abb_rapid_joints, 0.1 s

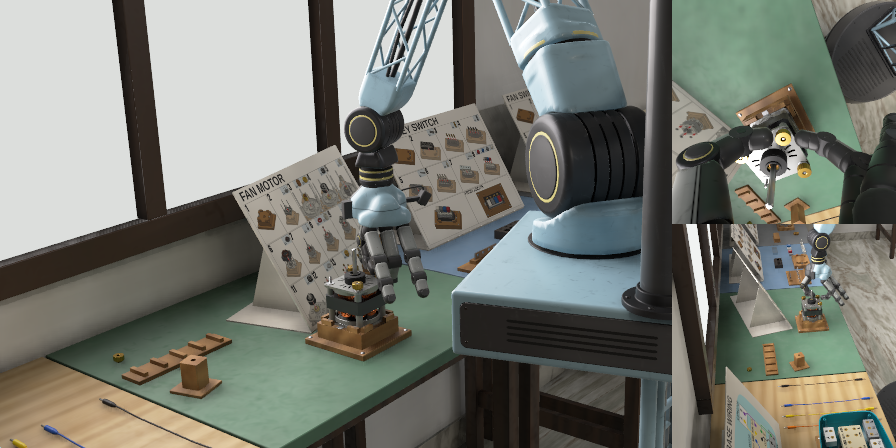R joints 52 36 21 126 -31 24 -139, 488 -289 918, 0 0 -100, -68 73 0, 25, tips 0 -25 157, 30 124 157, 0 23 160, -30 124 158. Torso joints 580. Base. Camera -184 1257 1524, 42 -86 -29, -90 -42 -6
MoveAbsJ [52.1,35.6,21.1,125.7,-31.5,23.5,-138.6], vmax, fine, tool0;
g_MoveTo 25.2;
Set_thumb [0.0,-25.2,157.5];
Set_index [30.3,124.4,157.1];
Set_middle [0.0,23.3,160.1];
Set_ring [-30.3,124.0,157.7];
Set_torso [580.1];
Set_base [0.0,0.0,0.0];

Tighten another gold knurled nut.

MoveAbsJ [52.1,35.6,21.1,125.7,-31.4,23.5,-138.6], vmax, fine, tool0;
g_MoveTo 25.1;
Set_thumb [0.0,-25.0,157.5];
Set_index [30.3,123.6,157.4];
Set_middle [0.0,23.5,160.2];
Set_ring [-30.3,125.0,156.4];
